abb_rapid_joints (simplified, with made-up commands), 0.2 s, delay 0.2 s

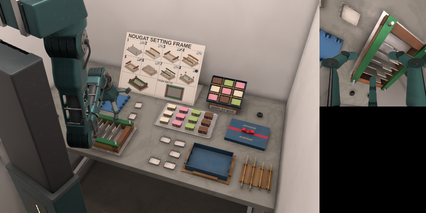R joints -29 -12 127 -7 -82 -166, 313 122 81, -11 0 -99, -96 -25 10, 85, tips 0 -50 151, 44 26 151, -45 26 152. Torso joints 796. Base. Camera -445 -698 1012, 63 45 -63, 57 -82 0
MoveAbsJ [-28.9,-11.8,126.8,-7.0,-81.7,-166.2], v10, fine, tool0;
g_MoveTo 85.4;
Set_thumb [0.0,-50.4,151.0];
Set_index [44.3,25.6,151.4];
Set_middle [-44.5,25.7,151.8];
Set_torso [796.0];
Set_base [0.0,0.0,0.0];

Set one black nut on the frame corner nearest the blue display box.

g_MoveTo 147.6;
Set_thumb [0.0,-84.3,152.3];
Set_index [72.4,41.6,152.7];
Set_middle [-72.5,41.7,153.1];
Set_base [-0.2,0.0,0.0];
